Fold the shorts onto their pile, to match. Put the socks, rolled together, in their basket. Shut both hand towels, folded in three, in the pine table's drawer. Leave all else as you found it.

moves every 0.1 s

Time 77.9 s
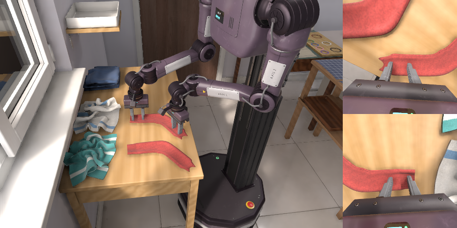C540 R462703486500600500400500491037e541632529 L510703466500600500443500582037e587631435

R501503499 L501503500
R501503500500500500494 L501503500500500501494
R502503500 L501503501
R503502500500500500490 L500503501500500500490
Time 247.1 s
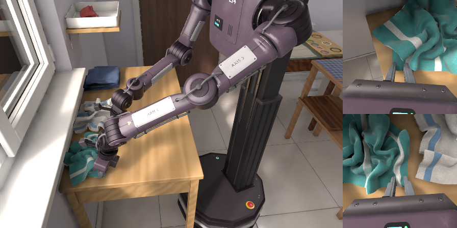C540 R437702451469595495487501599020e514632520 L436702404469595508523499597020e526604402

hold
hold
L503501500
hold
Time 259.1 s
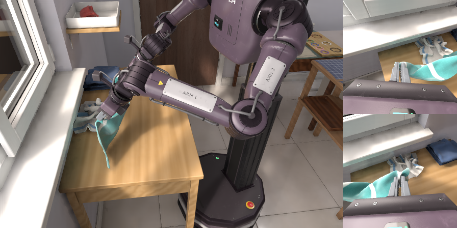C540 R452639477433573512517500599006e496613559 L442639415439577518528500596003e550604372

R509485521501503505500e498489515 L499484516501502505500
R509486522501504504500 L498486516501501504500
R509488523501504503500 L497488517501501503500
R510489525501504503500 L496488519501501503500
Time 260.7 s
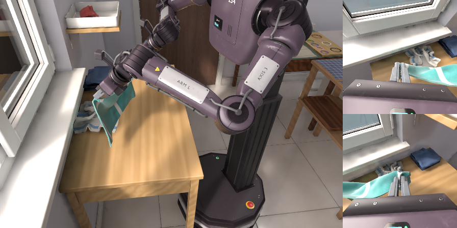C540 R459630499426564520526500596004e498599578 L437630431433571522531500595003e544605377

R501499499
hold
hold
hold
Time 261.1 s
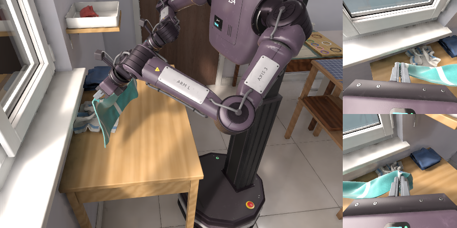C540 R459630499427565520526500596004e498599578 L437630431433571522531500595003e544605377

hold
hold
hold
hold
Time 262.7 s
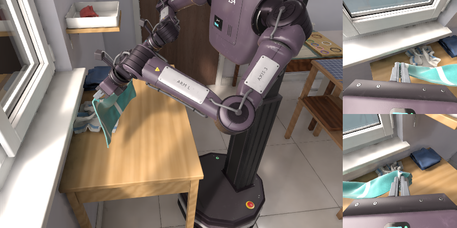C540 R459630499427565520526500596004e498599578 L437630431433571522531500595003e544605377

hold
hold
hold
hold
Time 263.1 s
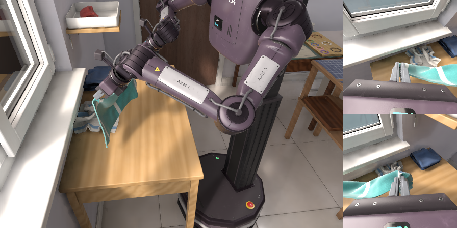C540 R459630499427565520526500596004e498599578 L437630431433571522531500595003e544605377

hold
hold
hold
hold
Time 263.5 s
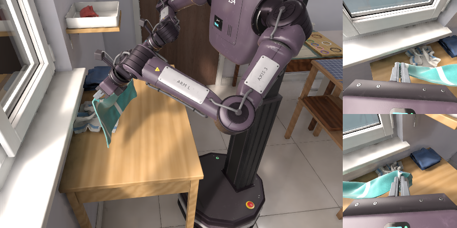C540 R459630499427565520526500596004e498599578 L437630431433571522531500595003e544605377

hold
hold
hold
hold
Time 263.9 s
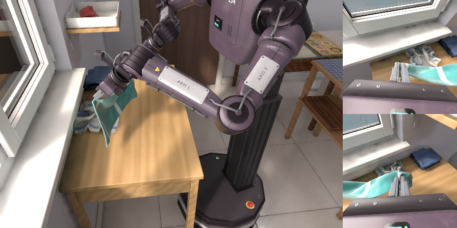C540 R459630499427565520526500596004e498599578 L437630431433571522531500595003e544605377

hold
hold
hold
hold
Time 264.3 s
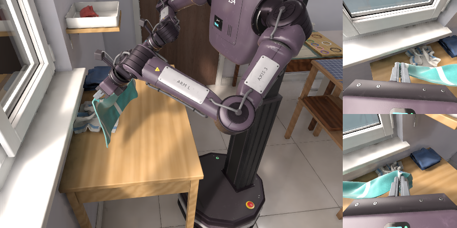C540 R459630499427565520526500596004e498599578 L437630431433571522531500595003e544605377

hold
hold
hold
hold
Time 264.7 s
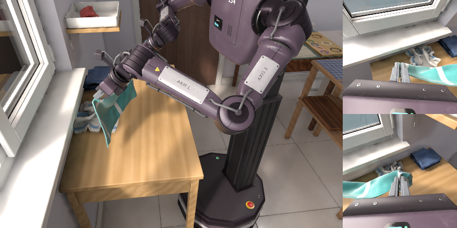C540 R459630499427565520526500596004e498599578 L437630431433571522531500595003e544605377

hold
hold
hold
hold
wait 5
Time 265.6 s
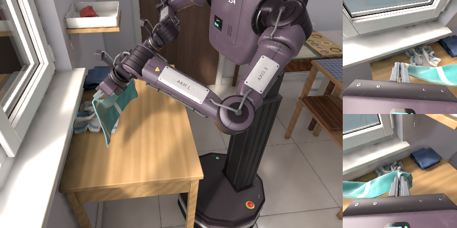C540 R459630499427565520526500596004e498599578 L437630431433571522531500595003e544605377

hold
hold
R496503503500501500500 L495503500
R489507506500502499500 L488506500
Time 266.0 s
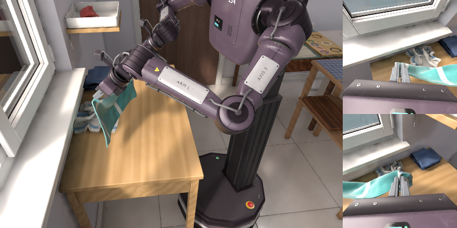C540 R458630499427565521527500596004e498599578 L436631431433571522531500595003e544605377

R486511508499502498500 L485510499
R487514508499502499500 L486513499
R493516505500502499500 L492515500
R500517502500501498500 L499517498e501501501
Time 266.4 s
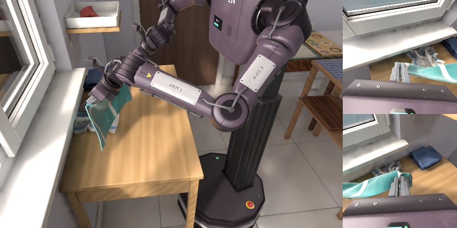C540 R452637502429567522530499596004e500599579 L430637431433571522531500595003e542606380

R507518500 L505519496500500499500
R511519499499501499500 L509519494
R513519497 L512518495500500499500
R515517495499500498500 L514516496499500498500
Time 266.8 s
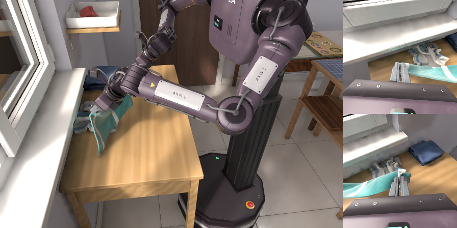C540 R456646502431568522530500595004e500599579 L433646429434572522531500595003e545608378

R517514494499500497500 L516513495499500498500
R519514494499500497500 L518513495499500498500
R519514493500500497500 L518513493499500497500
R519513493499500497500 L518514494500500497500
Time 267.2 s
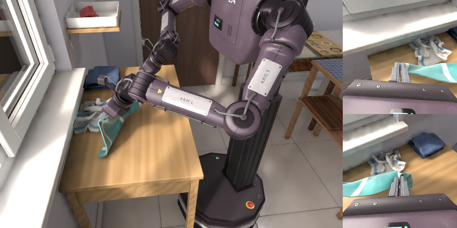C540 R463652499434572521530499595004e500601577 L440652427437575520531500595003e550610376

R518513494499500497500 L517514494499500497500
R518514495499500497500 L518514494499500497500
R518514495499501497500 L518514494499500497500
R518514494499501497500 L518514494499500497500
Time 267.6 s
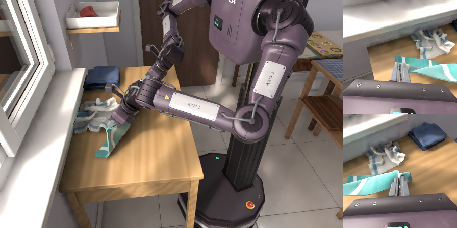C540 R471658497437575520530500595004e500603575 L448659425441578519531500595003e556611374

R518514494499500497500 L518514494499500497500
R518514495499500497500 L518514494499501496500
R517513494499500496500 L517515495499501496500
R517514494499500496500 L517515495499500497500
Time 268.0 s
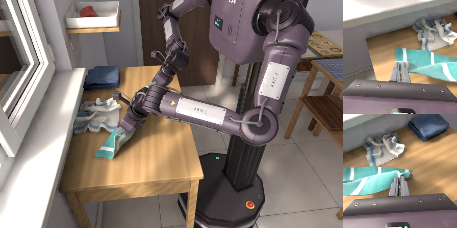C540 R478665494441578519530499595004e500607572 L455665422445582518531500595003e560612372

R517515495499501497500 L517515496499500497500
R517515495498500497500 L516515495499500497500
R516515495498500496500 L516516495499500496500
R517515495499500496500 L516516496499500496500e505499497
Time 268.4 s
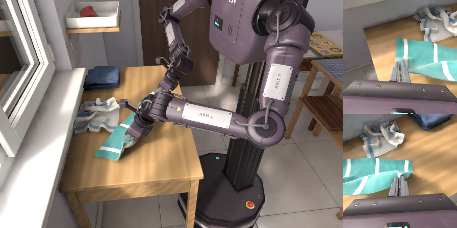C540 R485672492445582517530500595004e501610570 L462672420449585517531499595003e564612371

R518515496499500497500 L516515495498500497500
R517516496499500497500 L517514494498500497500
R516516495499500496500 L517515495499500496500
R517516496499501495500 L516516495499500496500
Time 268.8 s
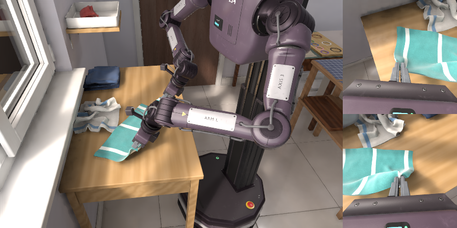C540 R492679490450585516530499596004e502613567 L469679418454588515531500595003e568612370

R517516496498501496500 L516516494499500496500
R516517495498500496500 L517516495499501496500
R516516495499500496500 L517516496498501496500
R517516495499500496500 L517516495498500496500
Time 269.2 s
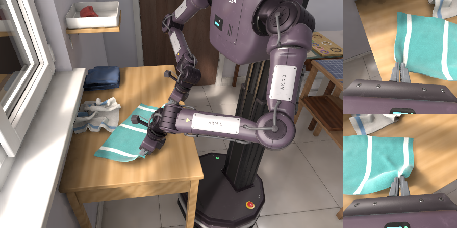C540 R499687488455588515530499595004e505617565 L476687415459590513531500595003e571613370

R517516496498500496500 L517516495499500496500
R516516496498500496500 L517516495499500496500
R517516496498500495500 L516516495498500496500
R517515495498500495500 L516516496498500495500
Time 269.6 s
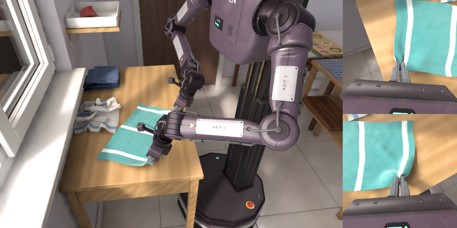C540 R506694486461591513530499596004e508620564 L483694413465593511531500595003e573613369

R517515495499500496500 L515516495498500495500
R516515496499500496500 L514515495499500495500
R512512497499501496500 L511511496499500497500
R508508498499501497500 L508508497499500498500
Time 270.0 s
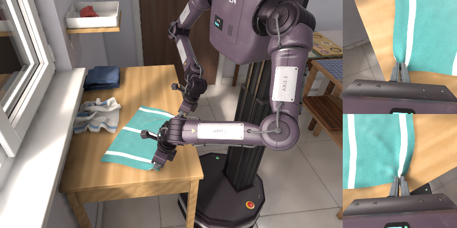C540 R512700484467594511530499595004e513623562 L489701411471595509531500595003e574614370

R505504499499500499500 L505504499
hold
hold
hold
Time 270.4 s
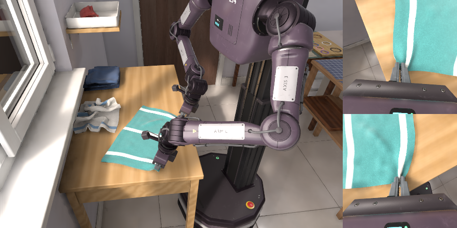C540 R513702484468594511530499595004e514624562 L489701411472595509530500595003e574614370

hold
R501500501500500500514
R501501501500500500510 L503502500
R501501502
R501501503500500500518 L502501500
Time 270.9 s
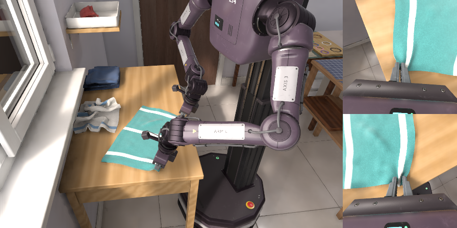C540 R513702484468594511530499596018e514623562 L489701411472596509530500595003e574614370

R502501504
R502501505500500500512
R502501505
R502501505500500500507
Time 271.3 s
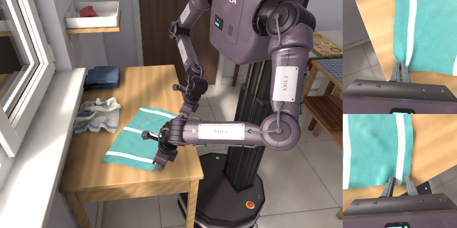C540 R514702486468594510529499596036e513623564 L489701411472596509531500595003e574614370

R502501506
R502500505
R502499504
R501497503
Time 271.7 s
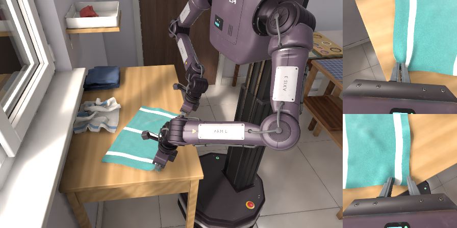C540 R515702487468594510529499596036e513622565 L489701411472596509531500595003e574614370

R501493503
R501489502500500501505
R498484499
R494479496500500500500
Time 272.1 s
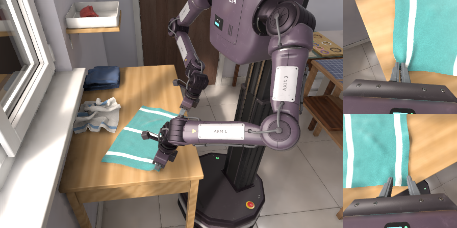C540 R514696487468594510529500596036e511620566 L489701411472596509531500595003e574614370

R489475495
R485473493
R482477490500501500496
R480482487500501500495
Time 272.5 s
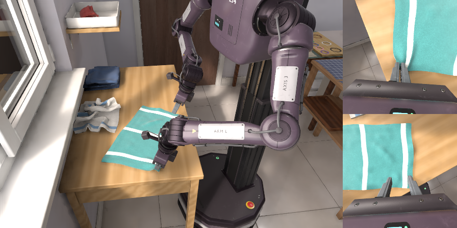C540 R506686484469594511530499595041e517622567 L489701411472596509531500595003e574614370

R479485484
R477487482500500501505
R474488480
R471489479
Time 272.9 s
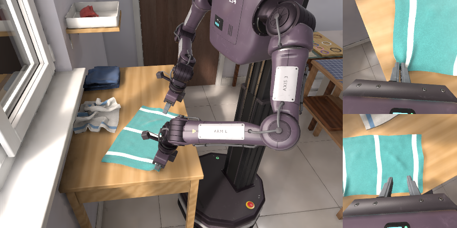C540 R495680475468594511530499595036e520627560 L489701411472596509531500595003e574614370

R471491477500501500500
R470492475
R470493475
R471494476500500501503
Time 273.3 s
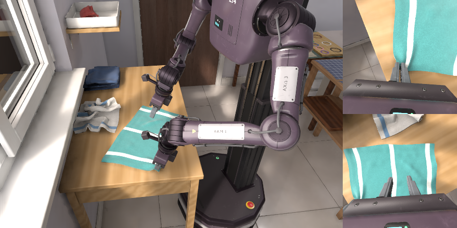C540 R482677464469594511531499595039e520632547 L489701410472596509531500595003e574614370

R472496477
R472499478500500500496
R473500478
R473501477499500500500
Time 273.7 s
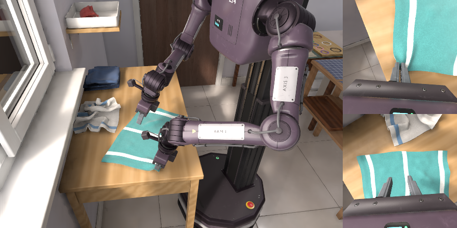C540 R469677453469594512532498595039e516633534 L489701410472596509531500595003e574614370

R473502476499500499506
R473503477
R473504477
R472504478499500500500
